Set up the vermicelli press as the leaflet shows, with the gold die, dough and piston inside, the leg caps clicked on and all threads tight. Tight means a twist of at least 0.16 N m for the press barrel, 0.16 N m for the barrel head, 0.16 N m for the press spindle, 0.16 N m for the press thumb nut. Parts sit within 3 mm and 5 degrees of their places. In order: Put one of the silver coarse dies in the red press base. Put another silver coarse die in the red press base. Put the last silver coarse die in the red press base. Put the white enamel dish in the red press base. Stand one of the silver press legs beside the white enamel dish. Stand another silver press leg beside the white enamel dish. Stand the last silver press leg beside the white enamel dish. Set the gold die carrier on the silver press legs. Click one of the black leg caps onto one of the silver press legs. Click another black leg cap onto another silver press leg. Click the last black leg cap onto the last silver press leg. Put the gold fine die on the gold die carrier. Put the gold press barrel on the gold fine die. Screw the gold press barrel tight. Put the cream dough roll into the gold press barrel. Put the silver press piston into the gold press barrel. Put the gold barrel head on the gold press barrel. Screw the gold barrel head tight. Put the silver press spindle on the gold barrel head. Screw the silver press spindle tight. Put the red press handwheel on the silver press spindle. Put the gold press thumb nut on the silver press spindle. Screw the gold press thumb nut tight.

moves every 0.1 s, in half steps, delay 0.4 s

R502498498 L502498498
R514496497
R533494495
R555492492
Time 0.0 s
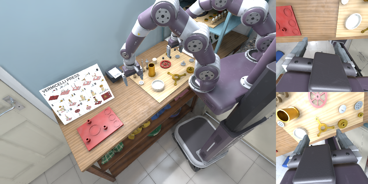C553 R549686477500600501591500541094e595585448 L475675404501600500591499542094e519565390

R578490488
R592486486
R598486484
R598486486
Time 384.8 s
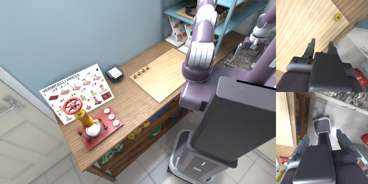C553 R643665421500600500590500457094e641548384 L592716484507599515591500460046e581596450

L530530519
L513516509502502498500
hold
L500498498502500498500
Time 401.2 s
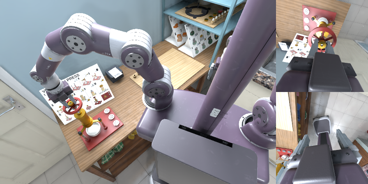C553 R595665386500600500590500457094e593549349 L398652353501600501422501438028e455556347

L504500498502606500500
L504500498502606500500
L504500498500606500500
L504500498500606500500
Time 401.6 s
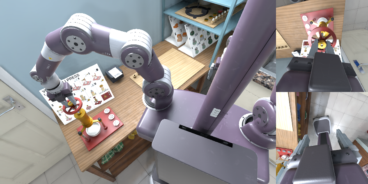C553 R595665386500600500590500457094e593549349 L398652353501600500401501487028e454556347

L502500496502606500500
L502502496502606500500
L504502498502604502500
L504500496502604502500
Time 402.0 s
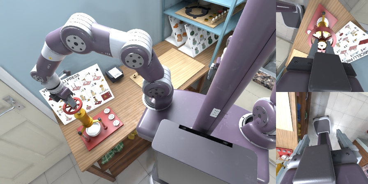C553 R595665386500600500590500457094e593549349 L398652353501600500429501570028e455555347

L502500496500606500500
L500500496500608500500
L502500496500606500500
L502500496500606500500
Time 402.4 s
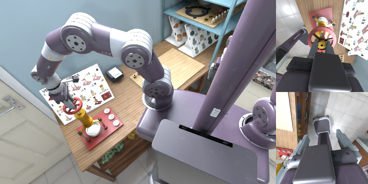C553 R595665386500600500590500457094e593549349 L398652353501600501491499600028e455555347

L500500498502606500500
L500500498502606500500
L500500496502606502500
L500500496502606502500
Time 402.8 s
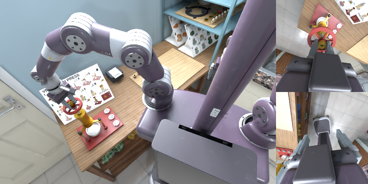C553 R595665386500600500590500457094e593549349 L398652352501600500573499568028e455555347

L500500498500606500500
L500500498500606502500
L500500498500606502500
L500500498500606502500
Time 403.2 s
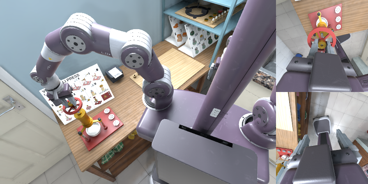C553 R595665386500600500590500457094e593549349 L398652352501600501600499504028e454555346

L500500500502606502500
L500500500502606500500
L500500500502598500500
L502500498502560502500
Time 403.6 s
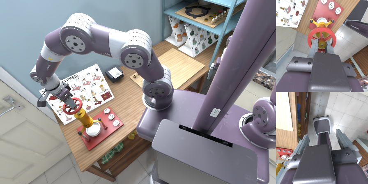C553 R595665386500600500590500457094e593549349 L398652352501600501572500430028e454555347

L502500498502522502500
L502500498500504500500
hold
hold
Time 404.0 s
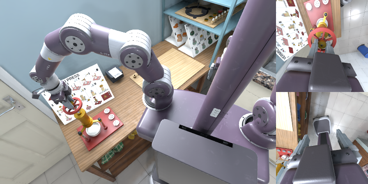C553 R595665386500600500590500457094e593549349 L398652353501600501514501401028e454556347

hold
L502500498500498500514
L500498498500492500513
L500496498500456500500
L502496500500416500500
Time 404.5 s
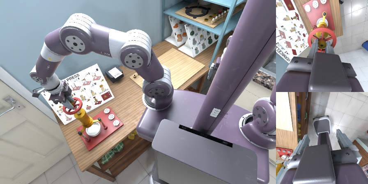C553 R595665386500600500590500457094e593549349 L398652353501600501512501401028e454556347

L502498500500400500500
L502498498498398500500
Re500500502 L502498498498396500500e504508500
L502498500500396500500
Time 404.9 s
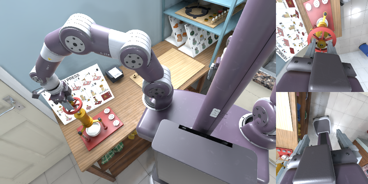C553 R595664386500600500590500457094e593549349 L397652352501600501535501406041e454555347

L504498500500398498500
L502498498500398498500
L502498498500398500500
L502498498498396500500
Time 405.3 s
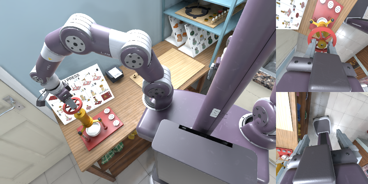C553 R595665386500600500590500457094e593549349 L397652352501600501591500458041e455556347

L502498498498396498500
L502498500500398500500
L502498500500398500500
L504498500500398498500
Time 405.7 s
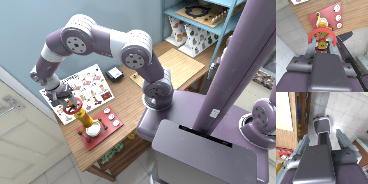C553 R595664386500600501590500457094e593549349 L398652352501600501590499544041e455556347

L504498498500396500500
L502498498500398500500
L502498498500398498500
L502498500500396498500
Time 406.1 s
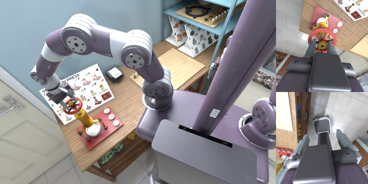C553 R595664386500600500590500457094e593549349 L398652353501600501542499591041e454556347

L502498500498396500500
L502498498498398500500
L504498498500398500500
L504498498500398500500
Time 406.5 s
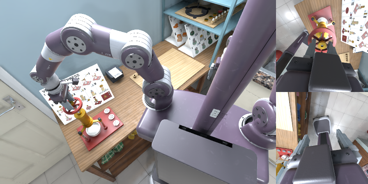C553 R595664386500600500590500457094e593549349 L398652353502600501456500590041e454556347

L502498500500398500500
L502498500500398500500
L502500498500398500500
L502498498498398500500
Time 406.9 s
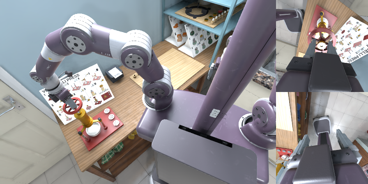C553 R595664386500600500590500457094e593549349 L398652352501600501405501533041e454556347

L502498498498398500500
L502498500500406500500
L502498500500440500500
L502498498500478500500
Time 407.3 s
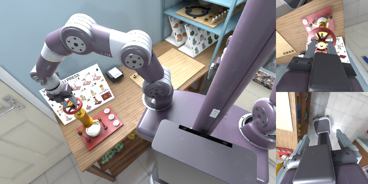C553 R595664386500600500590500457094e593549349 L398652352501600501406502465041e454556347

hold
L502498500500502500475
hold
L502498498
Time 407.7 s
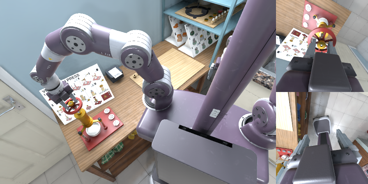C553 R595664386500600500590500457094e593549349 L398652353501600501439501421041e454556347

hold
hold
hold
L502498498500542500500
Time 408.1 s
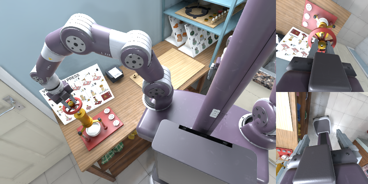C553 R595665386500600500590500457094e593549349 L398652353501600501439502421028e454556347

L502498498502586500500
L502498498502602500500
L502498498502604502500
L502498498502602502500
L502498498500602500500
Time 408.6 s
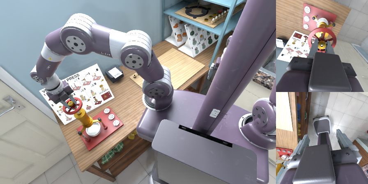C553 R595665386500600500590500457094e593549349 L398652353502600501417502444028e454556347

L502498498500602500500
L502498498502602500500
L502498498502602502500
L502498498500604502500
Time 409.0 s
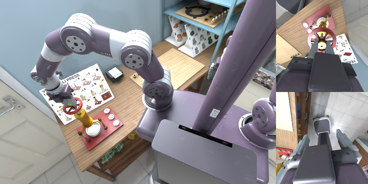C553 R595665386500600500590500457094e593549349 L398652353501600501402501520028e454556347

L502498498500604502500
L502498498502602500500
L502498498500602500500
L502498498500602500500
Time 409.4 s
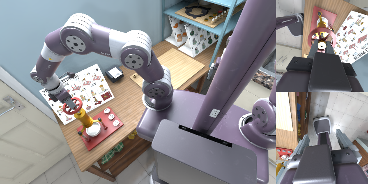C553 R595664386500600500590500457094e593549349 L398652353501600500444500583028e454556347

L502498498502604500500
L502498498502602500500
L504498498502602500500
L502498498502604502500
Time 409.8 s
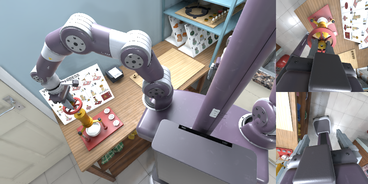C553 R595665386500600500590500457094e593549349 L398652353501600500519499598028e454556347

L502498496502604502500
L502498496500602500500
L502498498500602500500
L502498498500604502500
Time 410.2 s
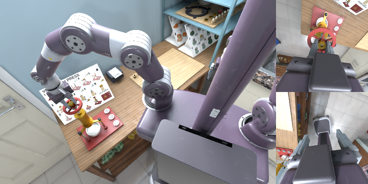C553 R595665386500600500590500457094e593549349 L398652353501600501588499547028e454555347

L502498498500604502500
L502498498500604502500
L500498498502602502500
L500498498502602500500
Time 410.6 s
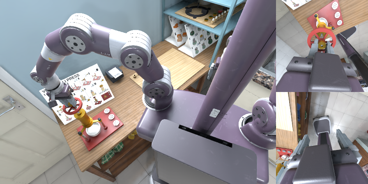C553 R595665386500600500590500457094e593549349 L398652353501600501596499471028e454555347

L502498498502602500500
L502498498502596502500
L502498498502560502500
hold
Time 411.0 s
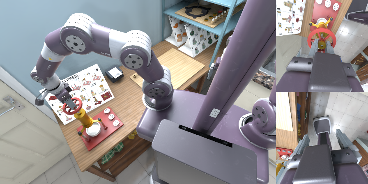C553 R595665386500600500590500457094e593549349 L398652353502600501556500417028e454556347

hold
L500498498500500500500
hold
hold
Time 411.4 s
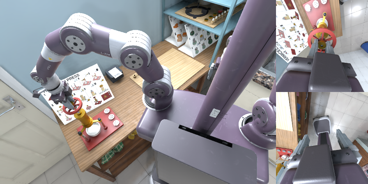C553 R595665386500600500590500457094e593549349 L398652353501600501513501401028e454555347

L502498498500500500515
L502498498500500500513
hold
hold
L502498500500492500500
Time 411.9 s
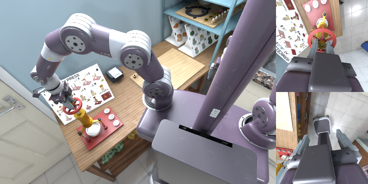C553 R595665386500600500590500457094e593549349 L398652353501600501513501401028e454556347

L502498500500456500500
L502498498500418500500
L502498498500400500500
L502498498500398500500
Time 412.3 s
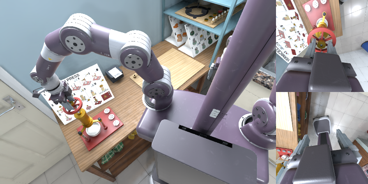C553 R595664386500600500590500457094e593549349 L398652352501600501516500401041e454556347

L502498500500398500500
L502498500498398500500
L502498498498396498500
L502498498500398498500
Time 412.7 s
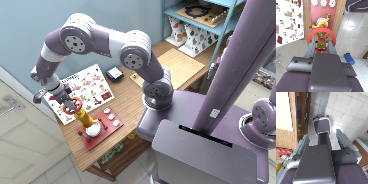C553 R595664386500600500590500457094e593549349 L398652352501600501568500427041e454555347

Re500500502 L502498500500398500500e504508500
L502498498500398500500
L504498498500396500500
L502496498498398498500
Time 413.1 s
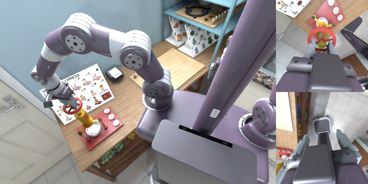C553 R595665386500600500590500457094e593549349 L398652352501600501600499507041e454555347

L502498500500398498500
L502500500500398500500
L502498498500396500500
L502498498500396500500
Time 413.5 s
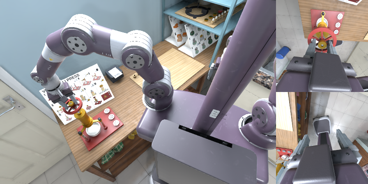C553 R595664386500600500590500457094e593549349 L398652352501600501573499568041e455556347

L504498498500398498500
L504498500500398498500
L502498500498396500500
L502498500498396500500
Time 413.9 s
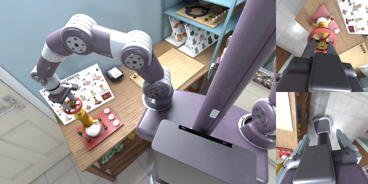C553 R595664386500600500590500457094e593549349 L398652352501600501494499600041e455556347

L502498498500398500500
L502498498500398500500
L502498498500396500500
L502498500500398500500
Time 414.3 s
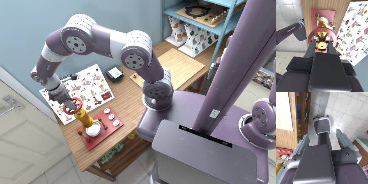C553 R595664386500600500590500457094e593549349 L398652352501600500431501573041e455556347

L502498500500398500500
L502498500500398500500
L502498498498396500500
L502498498498404500500
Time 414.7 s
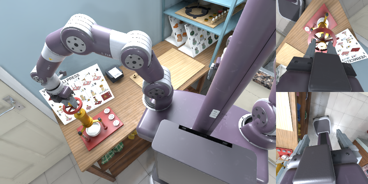C553 R595664386500600500590500457094e593549349 L398652352501600501400501494041e454556347

L502498498500440500500
hold
L502498500500498500500
L502498500500500500475
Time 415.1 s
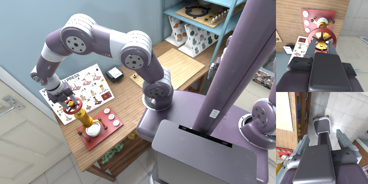C553 R595664386500600500590500457094e593549349 L398652352501600501427501432041e454556347

hold
hold
hold
hold
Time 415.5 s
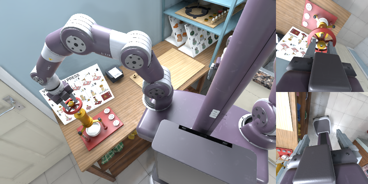C553 R595664386500600500590500457094e593549349 L398652353501600501440502420032e454556347

hold
L502498498500544500500
L502498498500588500500
L502498498502602500500
L502498498502602500500
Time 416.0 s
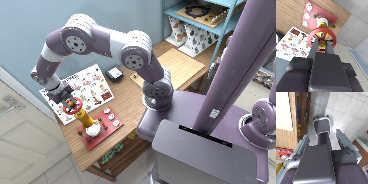C553 R595664386500600500590500457094e593549349 L398652353501600501436502423028e454556347

L502498498502604502500
L502498498502604502500
L502498498500602500500
L502498498500602500500
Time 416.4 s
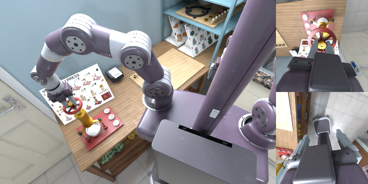C553 R595664386500600500590500457094e593549349 L398652353502600501402502480028e454556347

L504498498500602500500
L504498498502604502500
L502498498502604500500
L502498498500602500500
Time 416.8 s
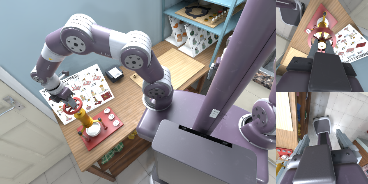C553 R595664386500600500590500457094e593549349 L398652353501600501422501563028e454556347

L502498498500602502500
L504498498502604500500
L502498498502604500500
L502498498500602500500
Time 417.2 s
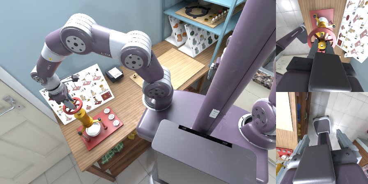C553 R595664386500600500590500457094e593549349 L398652353501600500489500599028e454556347

L502498498500602500500
L502498498502604500500
L502498496502604502500
L502498496502604502500
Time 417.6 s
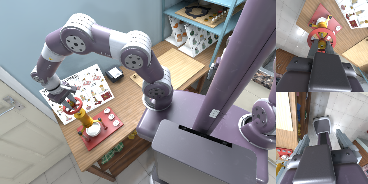C553 R595664386500600500590500457094e593549349 L398652353501600500563499578028e454556347

L502498498500602500500
L502498498500602500500
L502498498500602502500
L502498498500604502500
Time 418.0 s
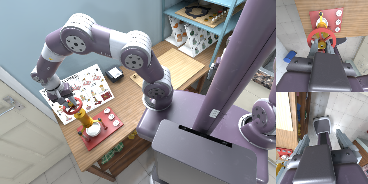C553 R595665386500600500590500457094e593549349 L398652353501600501598499519028e454556347

L502498498502604502500
L500498498502602502500
L500498498502602502500
L502498498502596500500
